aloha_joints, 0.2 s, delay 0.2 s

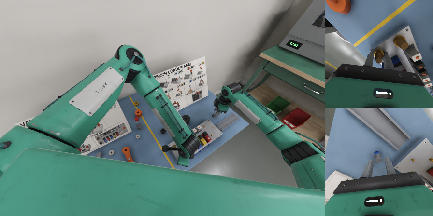R joints 43 38 -51 86 55 -92 128, 618 -289 54, 0 0 -100, -100 6 0, 36. L joints 89 -9 -130 113 71 -54 -147, 300 -71 43, 0 0 -100, 100 -10 0, 28. Torso joints 753. Base. Camera 129 8 715, 58 8 -81, 14 -99 0
[1.558, -0.151, -2.271, 1.972, 1.236, -0.947, -2.571, 0.25, 0.751, 0.665, -0.895, 1.497, 0.952, -1.603, 2.237, 0.32, 0.753, 0.000, 0.000, 0.000]

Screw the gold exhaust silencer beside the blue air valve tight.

[1.532, -0.130, -2.250, 1.975, 1.224, -0.982, -2.376, 0.39, 0.751, 0.664, -0.895, 1.497, 0.951, -1.603, 2.238, 0.32, 0.753, 0.000, 0.000, 0.000]
